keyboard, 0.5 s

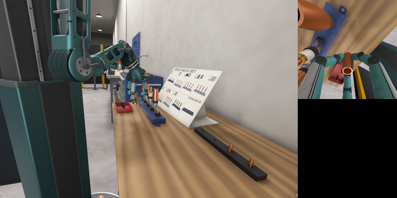R -59 177 652, 0 100 1, -94 0 -33, 23, tips 0 -19 152, 17 10 151, -18 11 151. Base. Camera 283, 1 26 97, 100 -4 0

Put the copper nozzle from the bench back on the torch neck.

> d59 r93 w31 x15 thumb 0 4 -4 index -5 -2 -6 middle 4 -2 -5
